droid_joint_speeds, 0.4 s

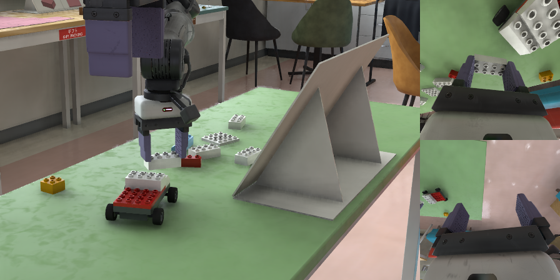R joints 27 61 -17 123 73 -114 41, 401 -382 1044, 0 0 -100, 0 -100 0, 94. L joints 37 40 -86 120 39 -84 24, 291 137 774, 0 0 -100, -85 -53 0, 57. Torso joints 394. Base. Camera 602 -986 1151, -19 94 -29, 98 20 2

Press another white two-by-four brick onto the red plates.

[0.00, 0.00, 0.00, 0.00, 0.00, 0.00, 0.00, 0.00, 0.18, -0.32, -0.09, 0.06, 0.11, -0.26, -0.27, 0.50, 0.000, 0.000, 0.000, 0.000]
